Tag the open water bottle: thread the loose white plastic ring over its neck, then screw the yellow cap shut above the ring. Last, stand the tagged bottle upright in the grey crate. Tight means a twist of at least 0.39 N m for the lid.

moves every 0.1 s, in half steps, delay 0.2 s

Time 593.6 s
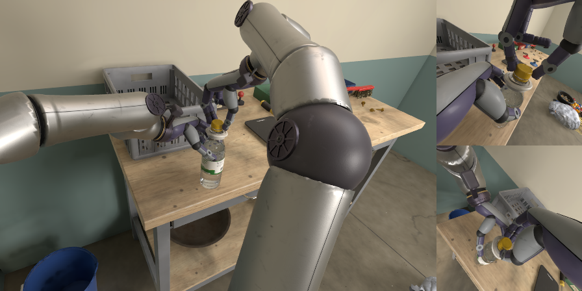C536 R506582385500600500423500564026t516525637i524569638m505566638r489530588 L507603385578562489486500401053t517483637i526414638m506413638r485417633

Rt502522495i499493497m500492496r500499495
Rt503529491i499488495m500487493
Ri499487495m500487493r500499495
Rt503528491i499484495m500485493r500499495
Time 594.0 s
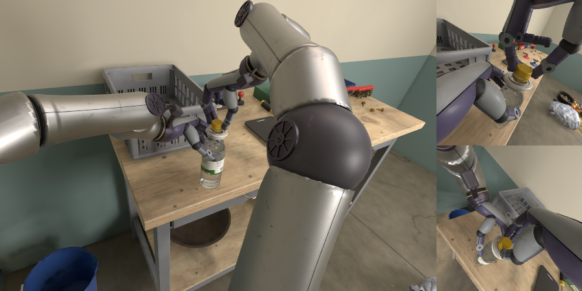C536 R506582385500600500423500564022t516529636i524570638m506566638r489530584 L507603385578562489486500401053t517483637i526414638m506413638r485417633

Rt501514497i499492498m500493497r500500499
Rt500499500i500500501m500501500r500500503
Rt500499500i500501500
Rt500499500i500502500m500502500
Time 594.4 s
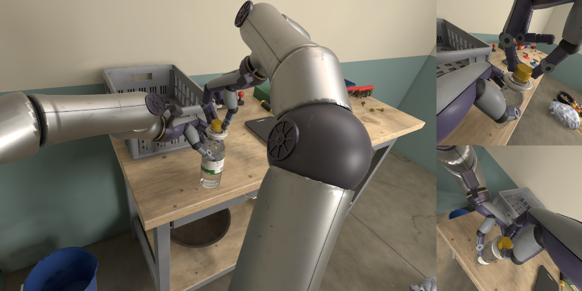C536 R506582385500600500423500564023t516528637i524570638m505566638r489529582 L507603385578562489486500401053t517483637i526414638m506413638r485417633

Rt500499500i500502500m500502500 Li500516497r499504500
Rt500498500i500503500m500503500 Li500516497r499504500
Rt500494500i501506500m500511500r500501502 Li500516497r499504500
Rr500501503 Li500516497r499504499
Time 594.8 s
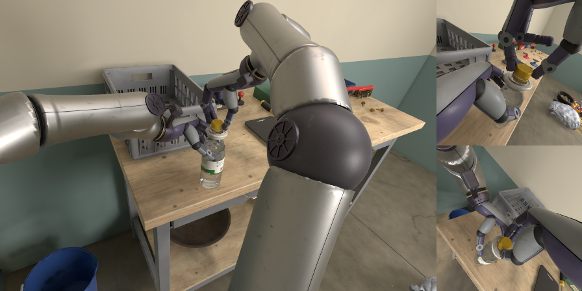C536 R506582385500600500423500564028t516526637i524573638m506569638r489529584 L507603385578562489486500401053t517483637i526414638m505413638r485417634

Rt500498500r500501503 Li500516497r499505499
Rt501502500r500501502 Li500516497r499505499
R498500498i500501500 Li500516497r499504499
R496500496r500500501 Li500516497r499504499
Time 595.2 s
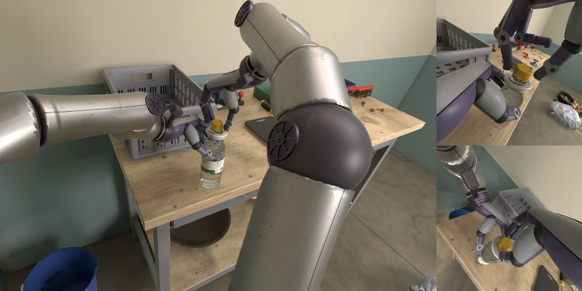C536 R506582385500600500423500564040t516522637i525578638m505579638r489530587 L507603385578562489486500401053t517483637i526414638m506413638r485417634

R498500496t500501500 Li500516497r499504499
Lt502470494i500516498r499504500
Li500516498r499504500
Li500516497r499504500
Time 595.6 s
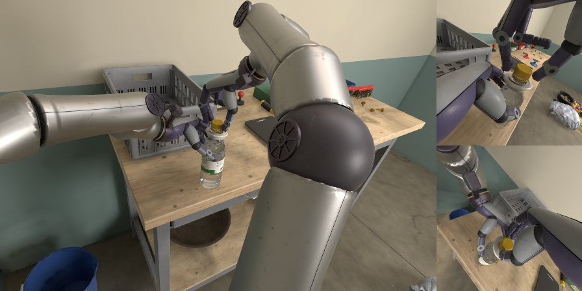C536 R506582384500600500423500564038t517524637i525579638m506579638r489530588 L507603385578562489486500401053t517483637i526414638m505413638r485417634

Li500516497r499504499
Rt500505500i499494500m500495500 Li500516497r499505499
Li500516497r499504499
Rt500505500i499494500m500495500 Li500516497r499504499
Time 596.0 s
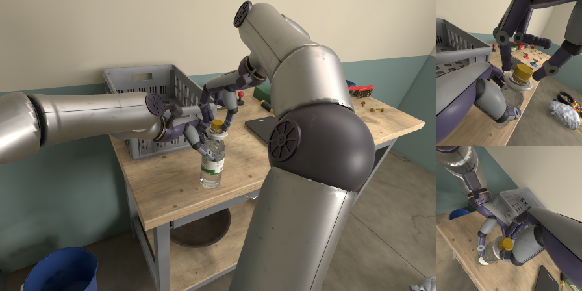C536 R506582384500600500423500564033t517526637i525576638m505576638r489530588 L507603385578562489486500401053t517484637i526414638m505413638r485417634

Rt500499500i499494500m500495500 Li500516497r499504499
Ri499494500m500495500 Li500516497r499504499
Ri500498500m500495500 Li500516497r499504500
Rm500495500 Li500516497r499503500
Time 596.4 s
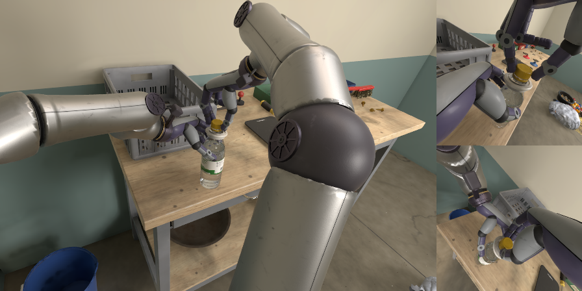C536 R506582384500600500423500564028t517526637i524570638m505571638r489530588 L507603385578562489486500401053t517484637i526414638m506413638r485417633

Rm500497500 Li500516497r499504500
R500500500t501513498i499492498m500495498r500500498 Li500516497r499504499
Rt502524494i499486496m500490495r500499495 Li500515497r499504499
Rt503532489i499483494m500486492 Li500515497r499504499
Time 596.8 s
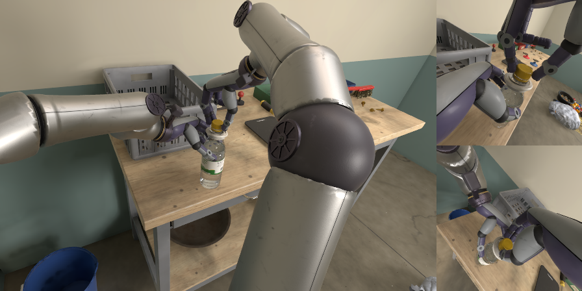C536 R506582384500600500423500564026t517526637i524569638m505568638r489530588 L507603385578562489486500401053t517484637i526414638m506413638r485417634

R500500500500510500500t501523493i499487496m500490495r500499495 Li500516497r499504500
R500498500500528500500t501521494i499488496m500491496r500499495 Li500516497r499504500
R500498500500544500500t501520494r500499495 Li500516497r499504499
R500498502500556500500r500499495 Li500516497r499504499
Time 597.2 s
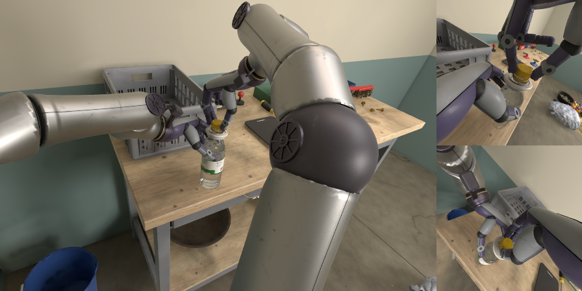C536 R506582384500600500430500571023t516528637i524568638m506568638r489529581 L507603385578562489486500401053t517484637i526414638m505413638r485417634

R502498500500566500500t502522494i499487496m500490495r500499495 Li500516497r499504499
R502498500500568500500t503525492i499486495m500488494r500499495 Li500516497r499504500
R500498500502568500500t503528491i499484495m500487494r500500495 Li500516497r499504500
R500496500502570500500t503529490i499484494m500486493r500500496 Li500515497r499504500
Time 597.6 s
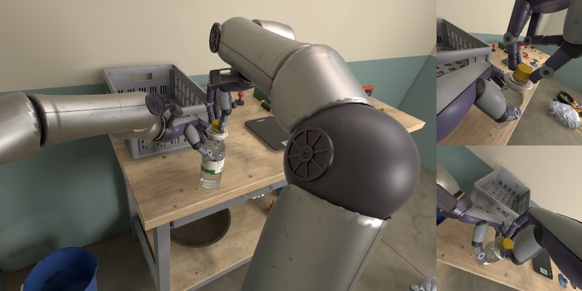C536 R506582385500600499470501595023t516528637i524568638m506568637r489528575 L507603385578562489486500401054t517484637i526414637m506413638r485417634

R500496500502568500500r500500497 Lt501469493i500515498r499504499
R500498500500568500500 Li500515498r499504499
R500498500500570500500 Li500515498r499504499
R502498500500570500500 Li500515497r499504499
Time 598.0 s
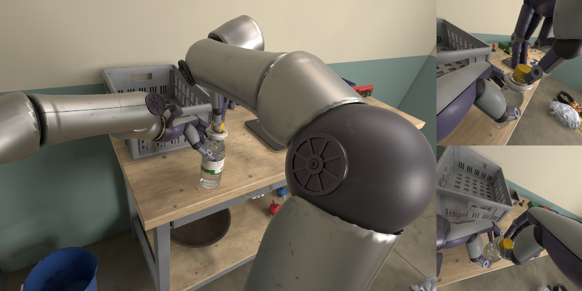C536 R506582385499600500521500598022t516529637i524568638m505568637r489528571 L507603385578562489486500401054t517484637i526414638m505413638r485417634

R502498498498568500500 Li500515497r499504499
R500498498498564500500 Li500515497r499504500
R500498498498554500500 Li500515498r499503500
R500500498498544500500 Li500515498r499503500
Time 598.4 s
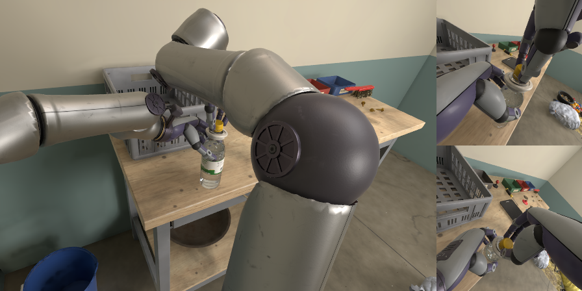C536 R507582385499600501566500575022t515529637i524568638m505568637r489528570 L507603385578562489486500401054t517484637i526415637m506413638r485417634

R500500498498536500500t507529490 Li500515498r499504499
R500500498498534500500 Li500515497r499504499
R500500498498534500500 Lt503469493i500515497r499504499
R500500498498534500500 Li500515497r499504499
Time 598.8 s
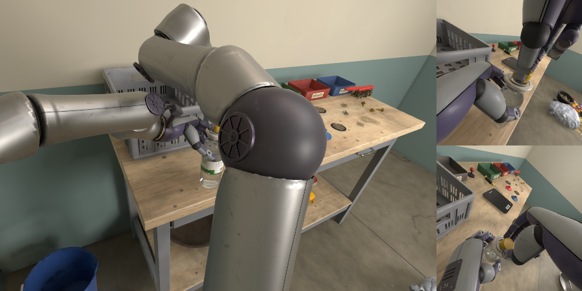C536 R507582385500600501587500550022t512529636i524567638m505569638r489528570 L507603385578562488486500401054t516484637i526415638m505413638r485417634

R500500498498526500500t511529491 Li500514498r499504499
R500500498498514500500 Li500514498m500511498r499504500
Rt514529491m500484493 Li500514498r499503500
Li500514498r499504500
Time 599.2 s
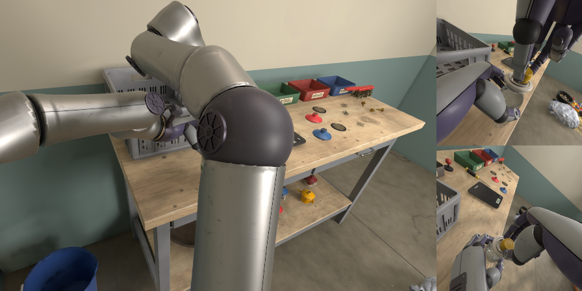C536 R507582385500600500593500537022t510529636i524566637m506569638r489528570 L507603385578562488485500401054t515484637i526415638m506413638r485417634

Rt515529490 Lt505469493i500514497r499504499
Li500514497r499505499
Li500514497r499505499
R500500500500506500500t515530490 Li500514498r499504499
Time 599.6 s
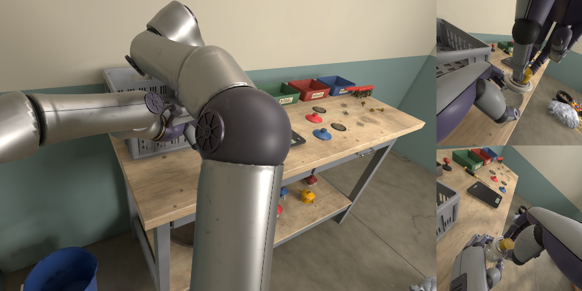C536 R507582385500600500593500537022t511529636i524567638m506569638r489528570 L507603385578562488485500401054t515484637i526415638m505413638r485417634

R500500500500514500500 Lt506469493i500514498r499504499
R500500498498514500500 Li500514498r498504499
Rt516530490 Li500515498r498504499
R500500498500504502500 Li500514498r498504500
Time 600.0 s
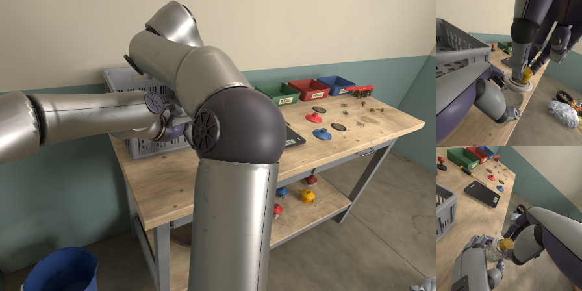C536 R507582385501600500595499531022t511529636i524567638m506569638r489528570 L507603385578562488485500401054t515484637i526415638m505413638r485416634

Li500514498r498503500
Rt517530489m500484492 Li500514498r498504500
Lt507469494i500514498m500512497r498504499
Li500515498r498504499
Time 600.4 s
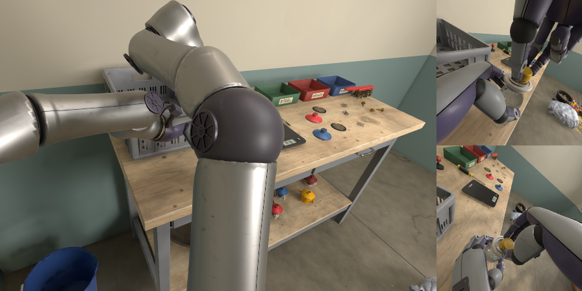C536 R507582385500600501595500531022t512529636i524567638m505569638r489528570 L507603385578562488485500401054t515484637i526415638m506413638r485416634

R500500500498506500500 Li500515498r498504499
R500500500498514500500 Li500515497r498504499
R500500498500514502500t517530489m500484493 Li500515497r498504500
R500500498500508502500t508527490m500483492 Lt507468493i500514497m500511497r498503500
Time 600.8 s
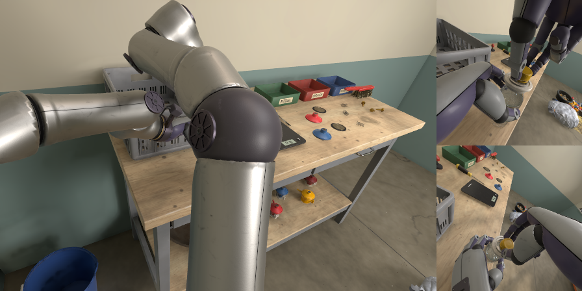C536 R507582385500600500596499527020t520530636i524566637m505569638r489528570 L507603385578562488485500401054t516485637i526415638m505413638r485417633

R500500498t491520493i499487496m500485494 Li501512498m500509498r498502500
Rt490506499i499491498m500490496 Li501511498r498502500
Rt490506499 Li501511498r498502500
R498502498498500500500t491508498i499489496m500490496 Li501511498r498502500
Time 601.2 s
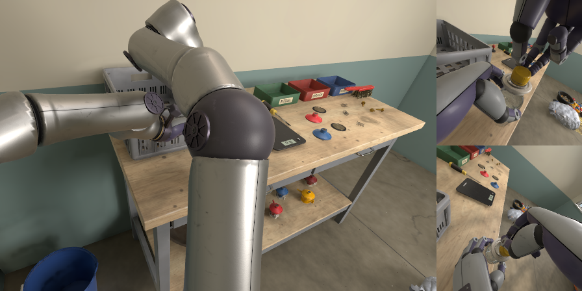C536 R507582385500600501597500523000t529552629i523557636m506559635r489528570 L506603385578562489486500401054t516486637i525417637m506415638r485418633

Rt491510496i499488495m500489495 Li501511498r498502500
Ri499486495m500488495 Li501511498r498502500
Rt492506499i499489496m500492497r500500501 Li501511498r498502500
Rt490491503i500503499m500506500r500501508 Li501510498r498502500
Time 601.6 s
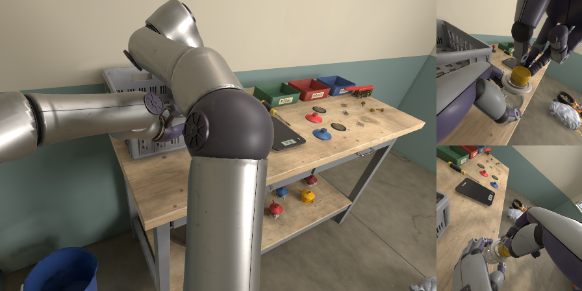C536 R507581385500600500597500523000t530552630i523558637m505557635r489528570 L506603385578562489486501401054t516487637i525417637m506415638r485419634

Rt490475506i502516501m500519502r500502515 Li501510498r498502500
Rt489472506i502518501m500524502r500503515 Li501511498r498502500
Rt487467505i502516500m500519502 Li501509499m500508498r498502500
Rt486467503i501511500r500501504 Li501507500r498503500
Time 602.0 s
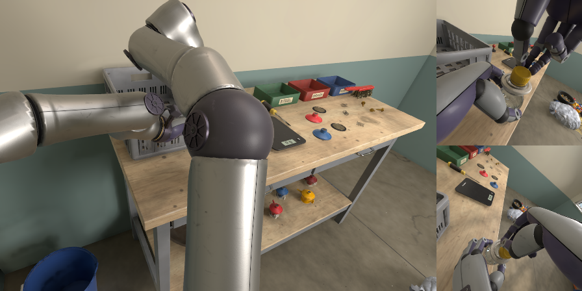C536 R507581385500600501597500522013t526543633i524572638m505573637r489530584 L506603385578562489486500401053t518487637i525420637m505415637r485418634

Rt485468502 Li501506500r498503500
Rt484475500r500500501 L504500504498500498500i501506499r498503499
Rt483479499 Li501506499r498503499
Rt483481499 Li501506499r498503499
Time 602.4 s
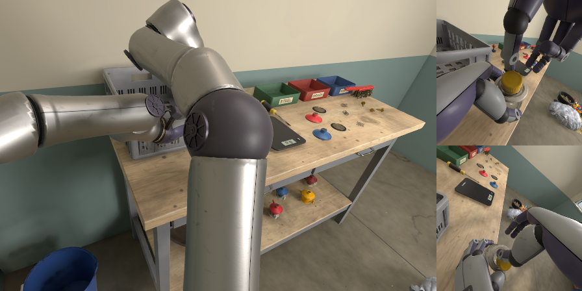C536 R508582385500600501598500522044t523522636i525582638m506583638r489531588 L507604385578562490487502401053t518487637i525420637m506415637r485418634

Rt482482498 Li501506499r498502500
Rt482483498 Lt505465493i501506499r498502500
Rt481483498 Li501506499r498502500
Rt481485499 Li501506499r498503500
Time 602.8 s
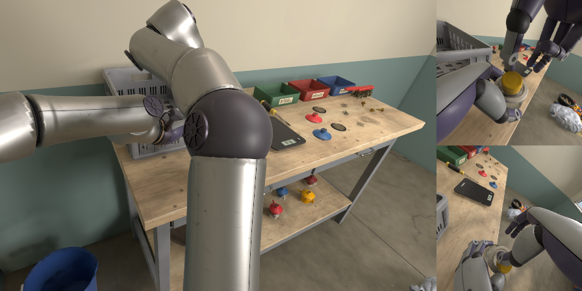C536 R508582386500600501598500521047t520519636i525583638m506583638r489531588 L507604385579561492487503401053t517487637i525420637m505415637r485417634

Li501506499r498503500
Rt480485498 Lt502465493i499510498r500504499
R494502492
R498498494t480484498
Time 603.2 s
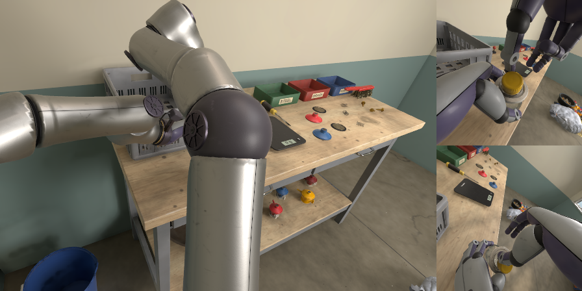C536 R508582386500600501598499521046t519520637i525583638m505583638r489531588 L507604385579561492487503401053t516487637i525421637m505415637r485417634

R504494498
R508486500
R508478500t482486497 Lt506465493m500509498r500503500
R504472496t483490497 L498498504
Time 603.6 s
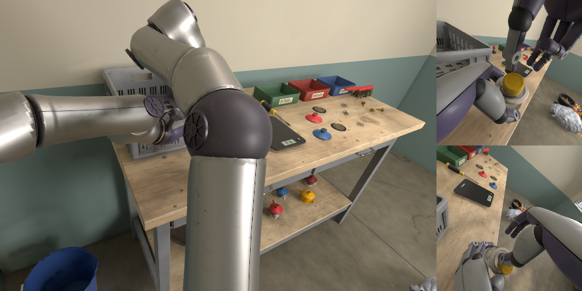C536 R509580386500600501598500521051t515514637i525583638m505583638r489531588 L507604385579561491487503401053t514488637i525422637m505415637r485417633

R500468494t488497498
R500476498t511511502 Lt504469493i499513497m500513497r500505499
R500490500t516514502
Rt513511501
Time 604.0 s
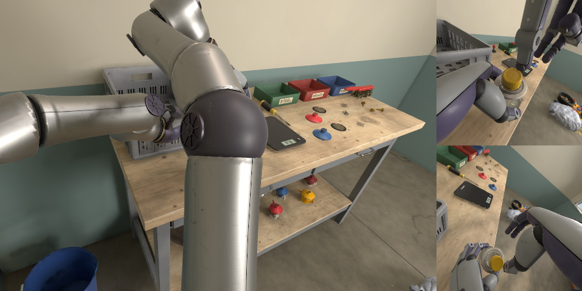C536 R509574386500600500597500523054t507512636i525583638m506583638r489531588 L507604385578562489486500401052t518484637i525418638m506412638r485416634

Rt506506500 Lt501470494i499514497
hold
R502496502500496500500t501501500
R502490502500486500500
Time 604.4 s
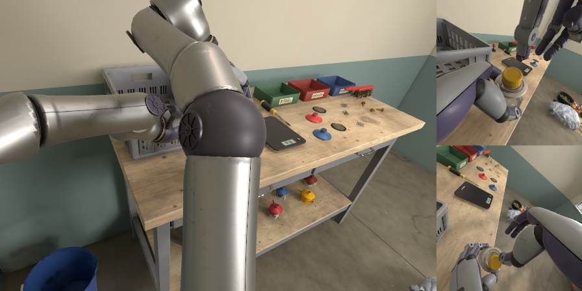C536 R509574386500600500597500523046t516520637i525583638m506583638r489531588 L507604385578562489486500401052t519484637i525418638m506413638r485416633

R502484500500472500500 L500496500498500502500
R500478498500460500500 L502490502496500508500
R500478500502450500500 L504488502496500512500
R500484500502446500500 L504490502494500514500t500470493
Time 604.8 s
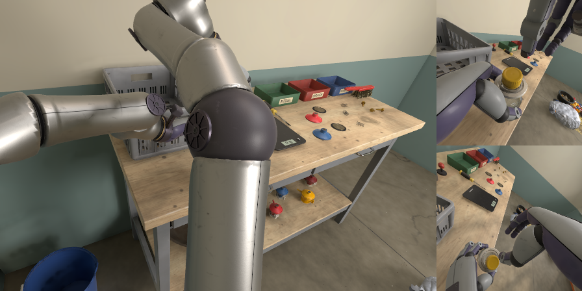C536 R509571386500600499591500542046t516520637i525583638m506583638r489531588 L507603386576564488486498401052t519484637i525418638m506413638r485416633

R500488500500444500500 L504496504494500516500
R498490500500442500500 L504496506494500516500
R498490500502442500500 L504496504494500514500
R498492500502442500500 L504494504494498514500
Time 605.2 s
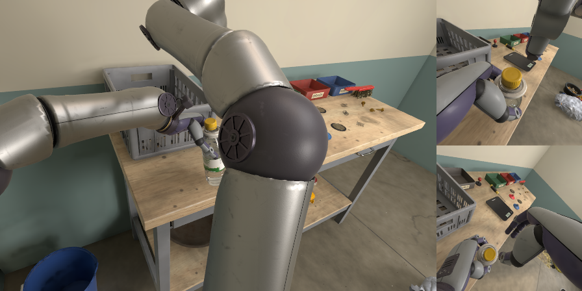C536 R509568386500600499565500576046t516520637i525583638m505583638r489531588 L508603386568571484486491401052t518484637i525418638m505412638r485416633

R498494500500442502500 L502498504496498514500t499471494
R498496500500444502500 L502502502496500512500
R500494500502444500500 L502506502
R498496498502444500500 L502506502500500502500
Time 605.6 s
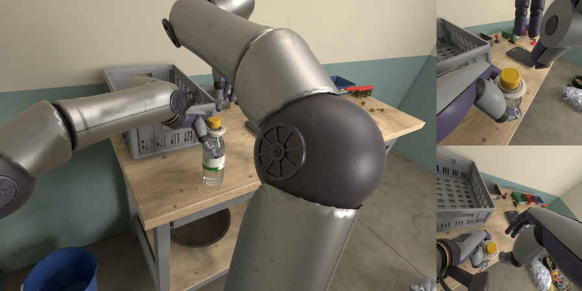C536 R509567386500600500526500597046t516520637i525583638m505583638r489531588 L508603387561577482488486402052t517484637i525418638m506412638r485416633

R498496498500446500500 L500506500
R498498500500448500500
R498498500500456500500
R500498500500468500500
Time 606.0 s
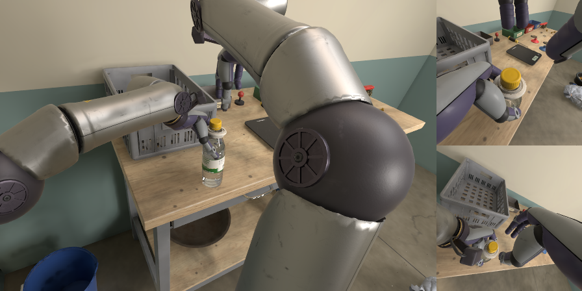C536 R508566385500600500485500599046t516520637i525583638m506583638r489531588 L508604387560578482488486402052t517484637i525418638m505412638r485416633

R500500500500482500500
hold
R500500500
hold
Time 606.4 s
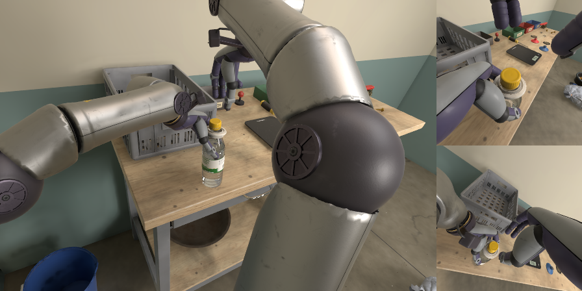C536 R508566385500600500469500595046t516520637i525583638m506583638r489531588 L508604387560578482488486402052t517484637i525418638m505412638r485416633

L500502500
Lt499485498i499507499m500507499r500502500
Lt499500500i500501500m500499500r500499500
L500500500t500501500i500499500
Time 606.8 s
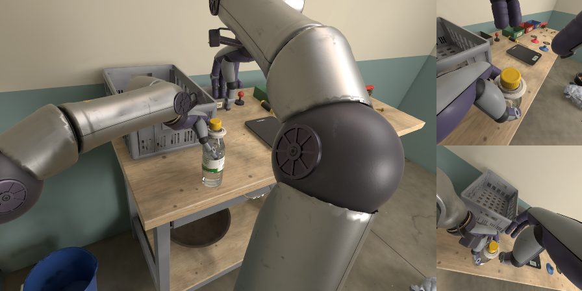C536 R508566385500600500470500595046t516520637i525583638m506583638r489531588 L508604387560578482488486402052t518484637i525418638m505412638r485416633

Lt500501500i500498500m500498500r500498500
Lt500501500i500498500m500498500r500498500
Lt500501500i500498500m500498500r500497500
Lt499507500i501490500m500492500r499491500
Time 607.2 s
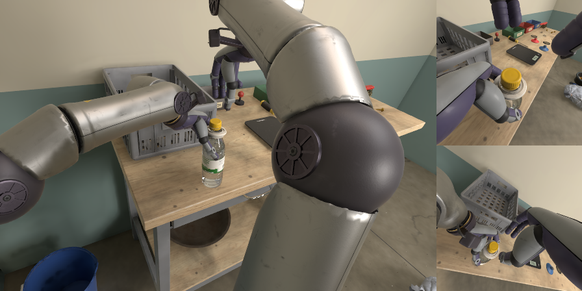C536 R508566385500600500470500595046t516520637i525583638m505583638r489531588 L508604387560578482488486402058t518487637i526415638m505409638r485414633

Lt499511500i502482500m500487500r499486500
L500500500500500498500i502482499m500490500
L498500498504500492500t500505500i501492500m500497500
L496500498506500486500i500501500
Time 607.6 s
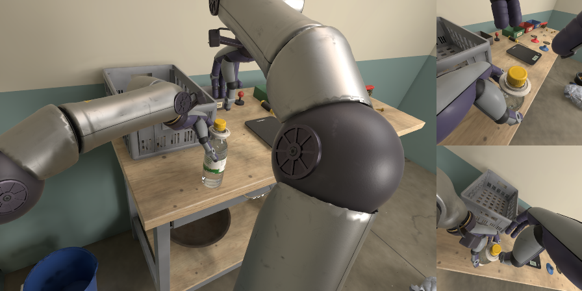C536 R508566385500600500470500595046t516520637i525583638m506583638r489531588 L508604387560578482488486402082t517497637i527398638m505398638r484401634

L496498498508500482500
L496500498508500480500
L494498496508500480500t500499500
L496500498508500482500
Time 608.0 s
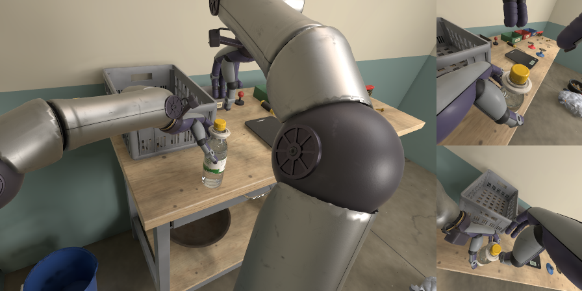C536 R508566385500600500470500595046t516520637i525583638m506583638r489531588 L508604386571569486487494401083t517498637i527399638m505399638r484399634

L496500498506500484500
L496502500504500488500
hold
hold
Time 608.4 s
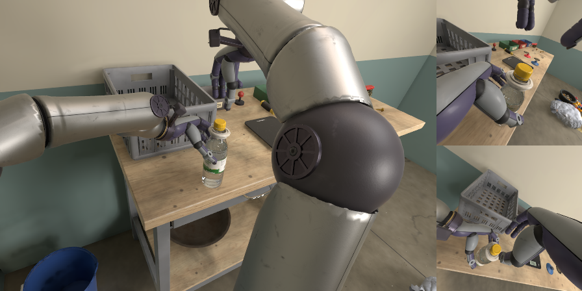C536 R508566385500600500470500595046t516520637i525583638m506583638r489531588 L507603386578562489487499401082t517498637i527399638m505399638r484399634

hold
L504500498t500496500i499505500m500505500r501506500
R500502500 L506500498
R500514500 Li500505500m500505500
R502526502 Lt499496500i500505500m500505500r500505500
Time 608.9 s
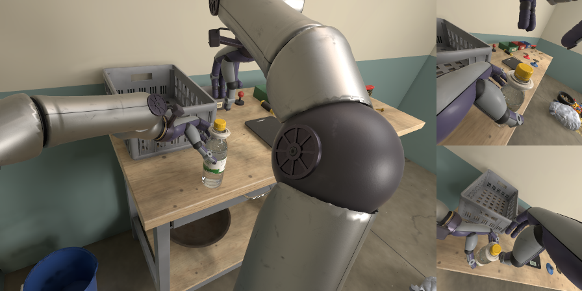C536 R508566385500600500470500595046t516520637i525583638m505583638r489531588 L508603386578562489486499401076t517495637i527403638m505402638r484404634

R502534502 Li500505500m500505500r500505500
R500540502 Lt500497500i500505500m500505500r500505500
R500536500 Lt500497500i500505500m500501500r500505500
R500530500 Lt500497500i500505500r500505500
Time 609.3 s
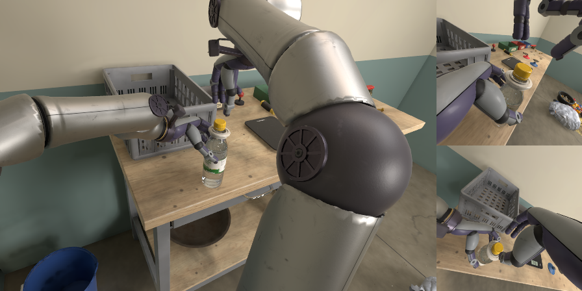C536 R508572386500600500470500595046t516520637i525583638m506583638r489531588 L508603386578562489487499401068t516492637i526408638m506407638r485409634

R500526500 Lt500496500i500500501m500499500r500505500
R500522500 Lt500496500i500499500r500505500
R500520500 Lt500496500r500505500
R500516500 Lt500496500r500499500
